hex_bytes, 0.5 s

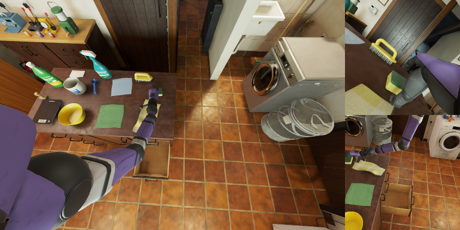R -163 837 523, -2 84 55, -3 -55 84, 80, tips 15 0 122, 21 95 122, 4 95 123, -13 95 120, -28 95 102. Base. Camera 1476, 0 93 36, 100 0 0

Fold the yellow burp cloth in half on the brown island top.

7C87C7871800800800236800800800800800800800800800800800800800800800800800800
